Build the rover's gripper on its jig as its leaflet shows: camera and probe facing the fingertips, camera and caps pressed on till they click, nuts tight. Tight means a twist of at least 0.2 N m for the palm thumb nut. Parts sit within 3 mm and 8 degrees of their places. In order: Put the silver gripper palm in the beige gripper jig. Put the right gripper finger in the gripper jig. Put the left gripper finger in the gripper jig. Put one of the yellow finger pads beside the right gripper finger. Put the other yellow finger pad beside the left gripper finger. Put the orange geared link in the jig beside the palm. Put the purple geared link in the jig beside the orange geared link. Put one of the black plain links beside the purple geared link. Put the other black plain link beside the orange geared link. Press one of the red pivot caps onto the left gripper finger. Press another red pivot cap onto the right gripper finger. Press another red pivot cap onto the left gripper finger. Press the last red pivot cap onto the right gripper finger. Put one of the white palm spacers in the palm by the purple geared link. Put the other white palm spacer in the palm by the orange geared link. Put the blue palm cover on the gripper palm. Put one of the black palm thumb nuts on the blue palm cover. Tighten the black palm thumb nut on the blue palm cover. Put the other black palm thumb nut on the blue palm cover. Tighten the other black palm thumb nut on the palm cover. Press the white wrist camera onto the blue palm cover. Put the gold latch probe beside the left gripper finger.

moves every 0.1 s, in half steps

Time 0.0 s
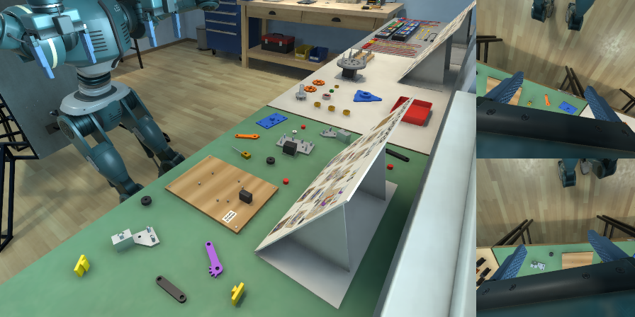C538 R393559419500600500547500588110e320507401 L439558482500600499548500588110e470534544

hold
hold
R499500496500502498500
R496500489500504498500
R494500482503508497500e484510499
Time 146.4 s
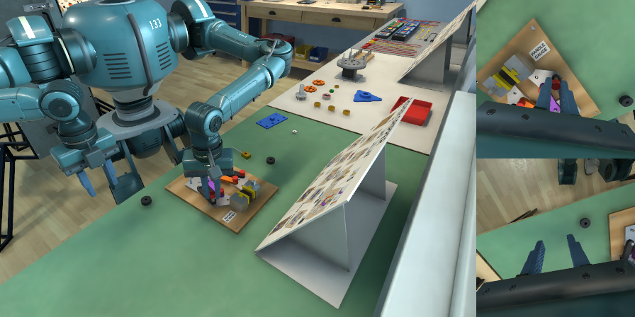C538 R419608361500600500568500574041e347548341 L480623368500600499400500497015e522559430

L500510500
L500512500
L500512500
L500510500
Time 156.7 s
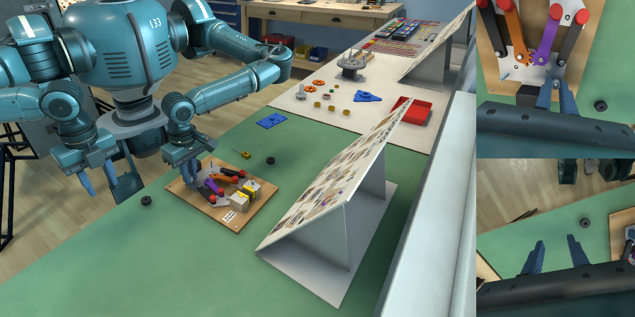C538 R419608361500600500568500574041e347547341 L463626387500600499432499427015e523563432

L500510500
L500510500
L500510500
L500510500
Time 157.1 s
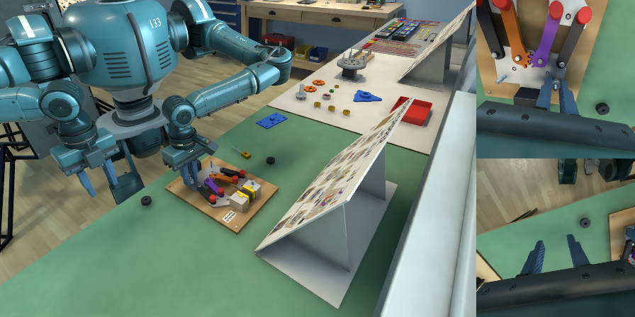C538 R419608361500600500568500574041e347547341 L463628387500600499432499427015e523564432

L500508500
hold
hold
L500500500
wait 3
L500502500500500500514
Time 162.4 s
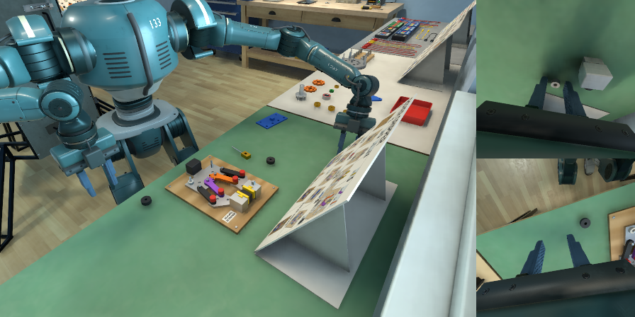C538 R419608361500600500568500574041e347548341 L581633418486595471588499453025e542563491

hold
hold
hold
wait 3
L500490500
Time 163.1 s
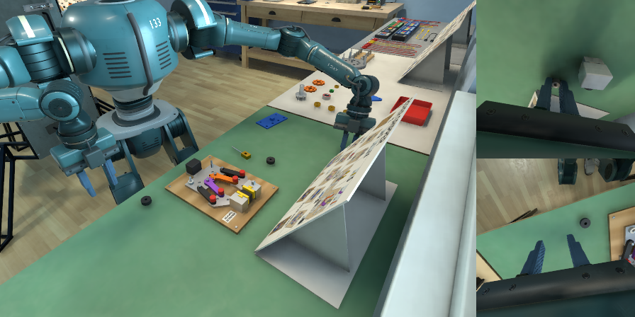C538 R419608361500600500568500574041e347548341 L581633418485595471588499453015e542563491

L498476502
L487452503500504500500
L472434508500508500500
L442434514500514500500e495468550
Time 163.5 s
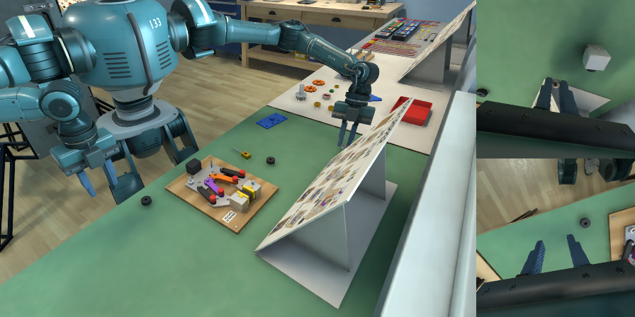C538 R419608361500600500568500574041e347548341 L577622420485595472586499450015e542560495

L414452520500520502500e492470558
L393476524500528502500
L378492525500532502500
L372500524502532502500
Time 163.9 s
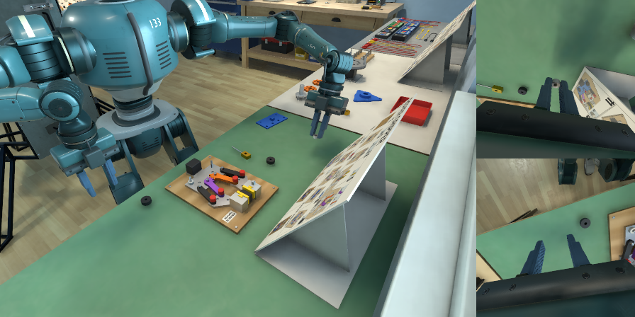C538 R419608361500600500568500574041e347547341 L554617425480595475574498433015e540555508

L371502521502532502500
L370502517502532502500
L370502513500532502500
L372502507500532502500
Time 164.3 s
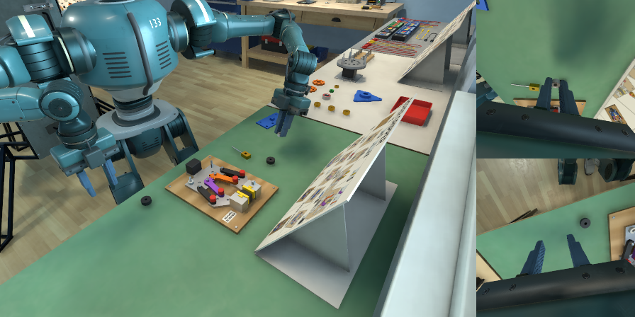C538 R419608361500600500568500574041e347547341 L526617428475595481557498418015e538554514

L371502501502532502500
L371500491502532502500
L373500481500532502500e520516437
L380500466500532500500e524518407
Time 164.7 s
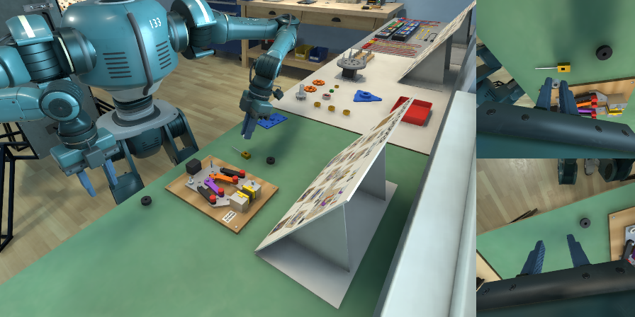C538 R419608361500600500568500574041e347547341 L499617426471595488536499407015e540557506

L388498451500532500500e522520380
L402500434500530502500
L421500422500528502500
L446502427500524500500
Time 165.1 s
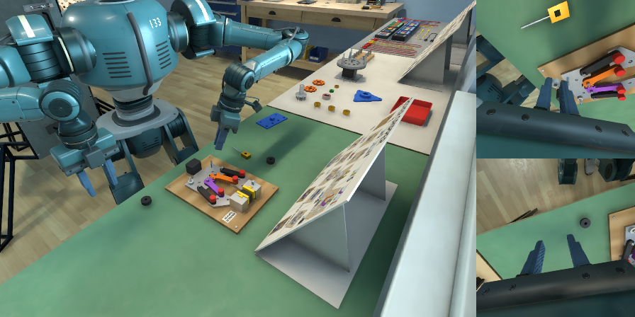C538 R419608361500600500568500574041e347547341 L479617411468595495515500401015e543562478

L467506442498518500500
L485514464
L495518485500504502500
L499512496
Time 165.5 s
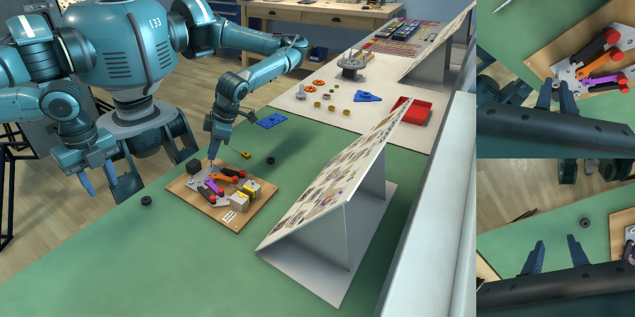C538 R419608361500600500568500574041e347547341 L476620405468595497508499400015e541564466

hold
hold
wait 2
L500502500
L500506500498498498500
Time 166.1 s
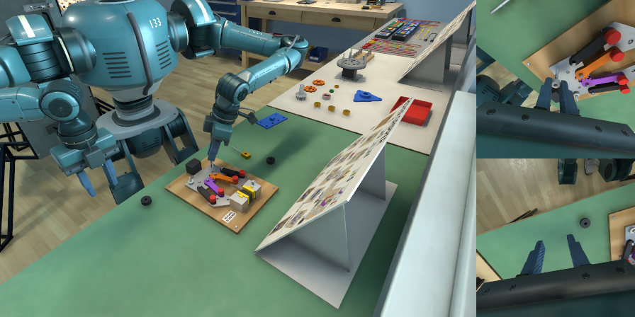C538 R419608361500600500568500574041e347547341 L476620405468595496508499400015e540565466

L500508500
L500510500500500500500
L500510500
L500510500
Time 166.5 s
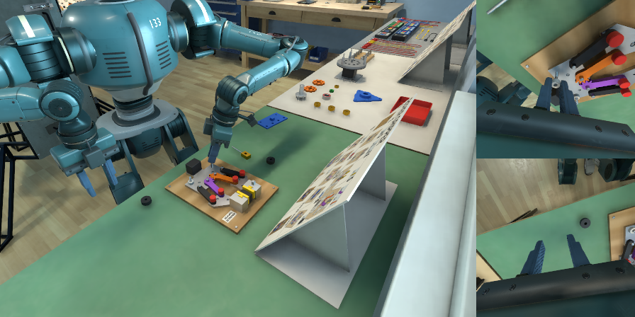C538 R419608361500600500568500574041e347547341 L476622405468595496509499400015e540566466

L500510500
L500510500
L500510500
L500510500
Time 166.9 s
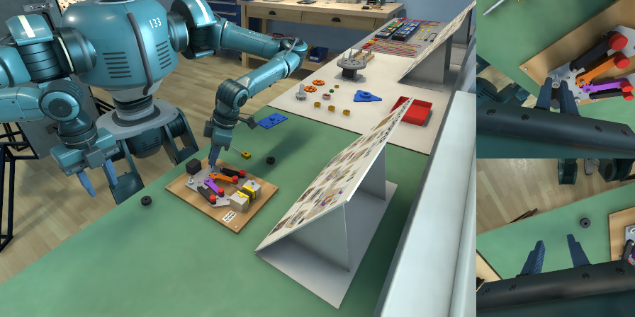C538 R419608361500600500568500574041e347547341 L476624405468595496509499400015e540567466

L500512500
L500512500
L500510500
L500510498
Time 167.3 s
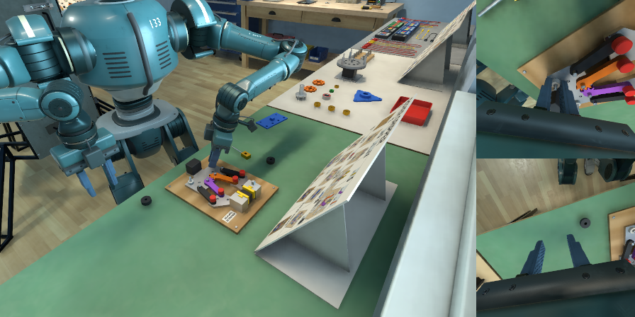C538 R419608361500600500568500574041e347547341 L476627405468595496509499400015e540568466

L500510498
L500510500
L500508500
hold
hold
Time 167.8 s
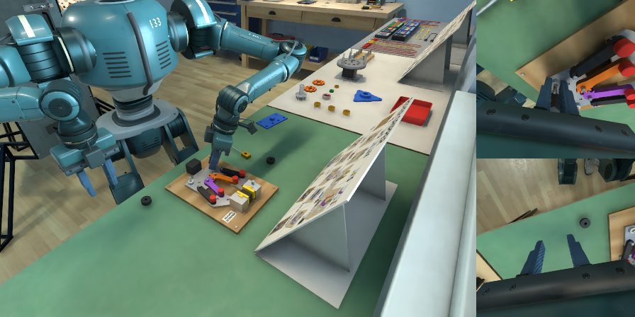C538 R419608361500600500568500574041e347547341 L476628404468595496509499400015e540569466

L500500500
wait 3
L500500500500500500514
L500502500500500500507
hold
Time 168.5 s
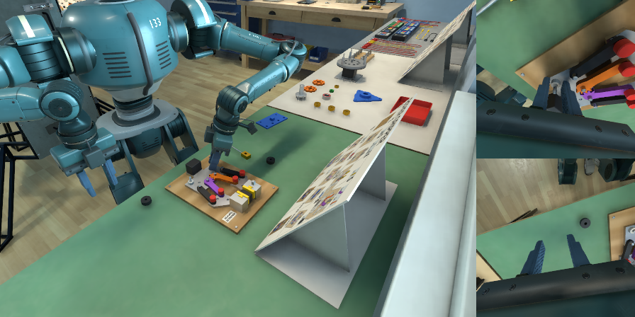C538 R419608361500600500568500574041e347547341 L476628404468595496509499400022e540569466

L500498500
L502488500
L503478505
L511466517500506498500
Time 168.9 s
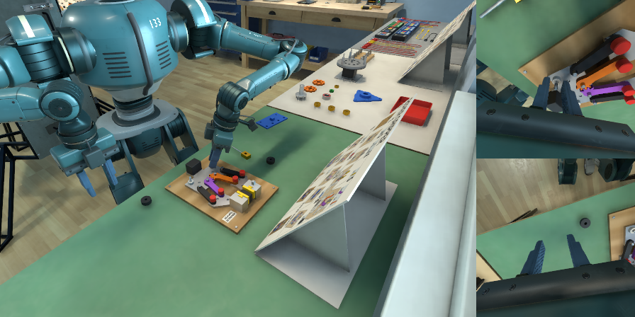C538 R419608361500600500568500574041e347547341 L477625405468595496508499400022e540568467

L522462533501512496506
L541474558500520492500
L556492582500528490500
L567500596501536488500
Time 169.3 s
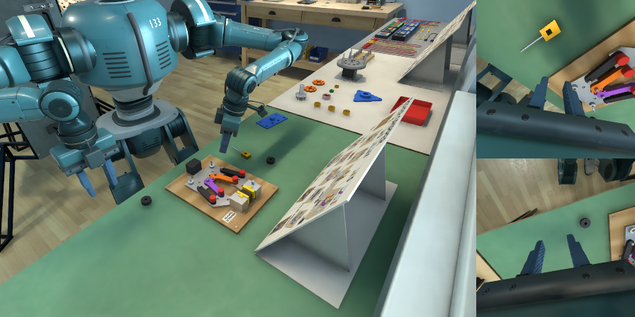C538 R419608361500600500568500574041e347547341 L487621419474597501491499400028e543563478

L572500603499538487500
L573502606499538487500
L573502606499538487500
L574502604497540487500
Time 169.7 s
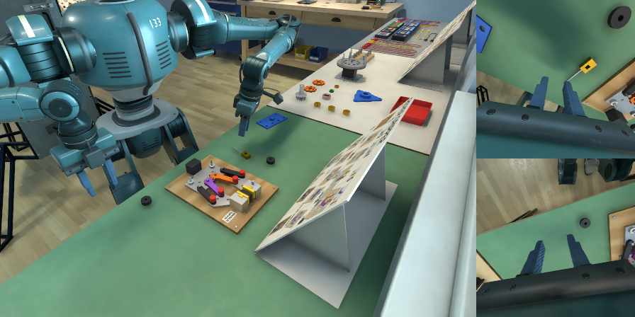C538 R419608361500600500568500574041e347547341 L503621441485599505463499407028e541557504

L574500604497540487500
L572500603495538487500
L572500601494538489500
L571500599494538489500e411464608
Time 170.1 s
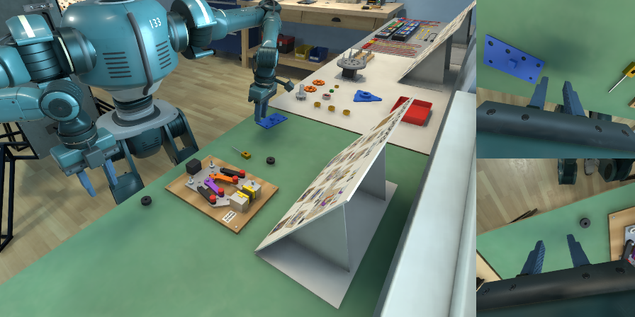C538 R419608361500600500568500574041e347547341 L519621463495600504439500421028e527549532

L568502592494536491500e409472593
L555504575493530492500e425474562
L540506553495522495500e449480536
L522512529499512496500
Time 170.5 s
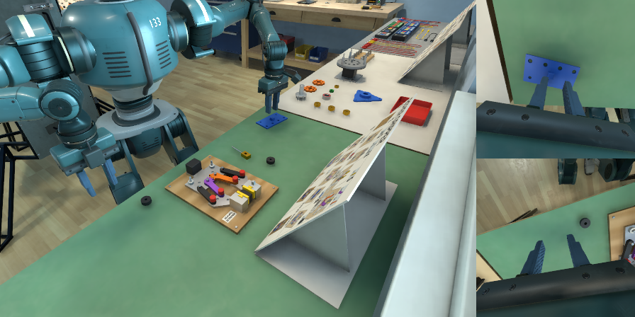C538 R419608361500600500568500574041e347547341 L530622478500600500425500434028e511543546

L509516514500506498500
L503512505
hold
hold
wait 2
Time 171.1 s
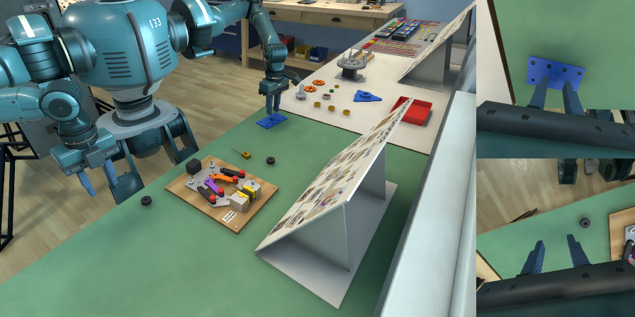C538 R419608361500600500568500574041e347547341 L530624479501600500423501436028e510543547

L500506502498500500500
L500514502
L499528504
L500536500
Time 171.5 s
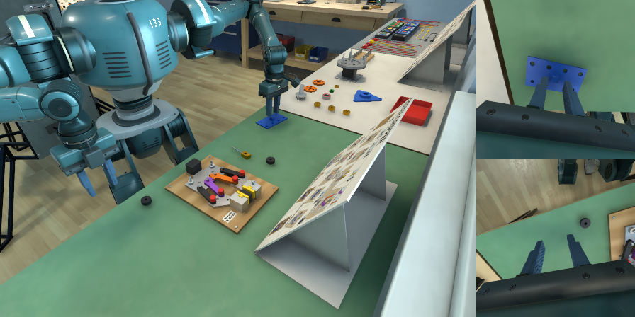C538 R419608361500600500568500574041e347547341 L530627479501600499423501436028e511543547

L500530500
L502518500
L500508500
hold
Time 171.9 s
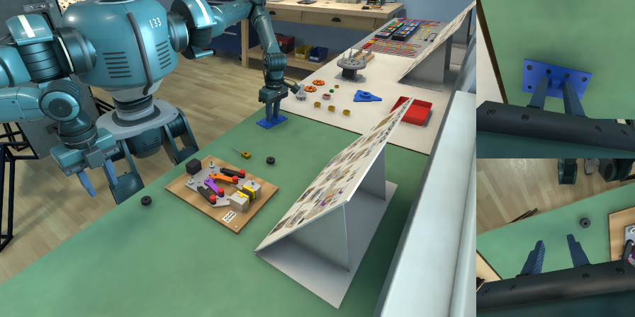C538 R419608361500600500568500574041e347547341 L530632479501600499423500436028e513543545

hold
L500500500500500500472
hold
hold
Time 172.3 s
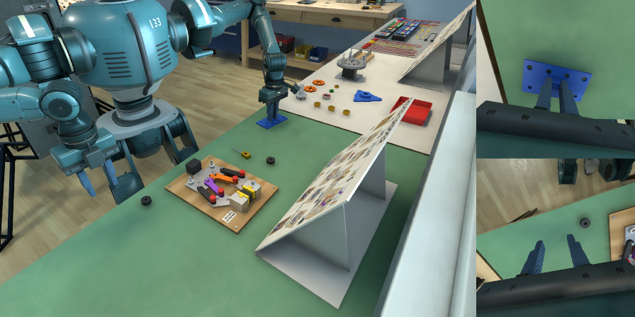C538 R419608361500600500568500574041e347547341 L530632479501600499423500436014e513543545

hold
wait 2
L500492500
L500478498
L498454491
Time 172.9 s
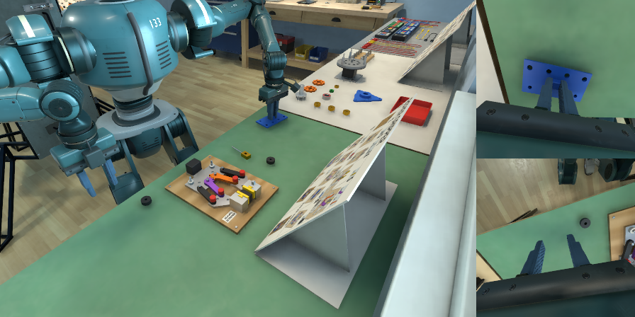C538 R419608361500600500568500574041e347547341 L530630479501600500423501436013e512543546

L496436479500498500500
L496438454500496500500
L493452429
L486474403500496500500
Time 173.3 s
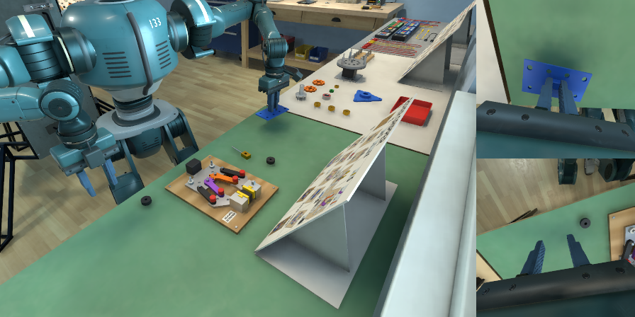C538 R419608361500600500568500574041e347547341 L529617470501600499425501434013e516545543

L479492389500494500500
L474498384500492500500
L466500382500492500500
L457500384500494500500e567528369
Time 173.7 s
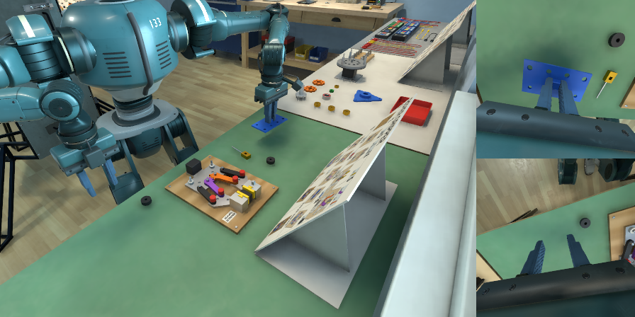C538 R419608361500600500568500574041e347547341 L523616445501600500428501430013e535552519

L450500389500494500500e551522366
L443500394498494500500e536518369
L434500398498494502500e521522365
L427500403500492502500e510518367
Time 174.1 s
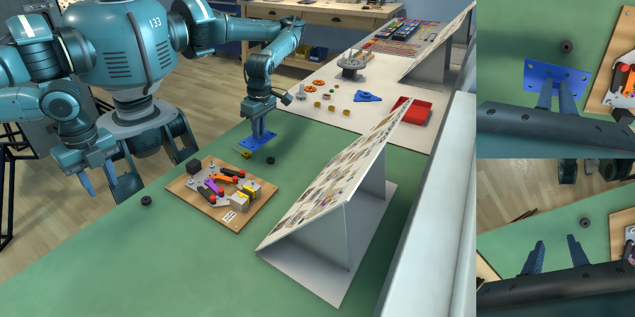C538 R419608361500600500568500574041e347547341 L511616422501600499432500427013e543557490

L420500407500492500500e498516367
L412500414498494500500e485514370
L407500421498494500500
L406498431500494502500
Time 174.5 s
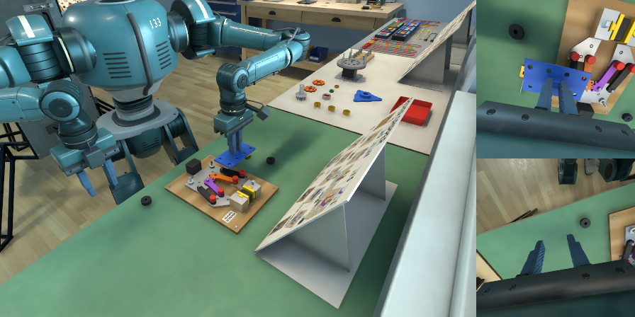C538 R419608361500600500568500574041e347548341 L492616404501600499436500423013e540560462

L409498440500494502500
L424504453
L446508468498496500500
L471514484
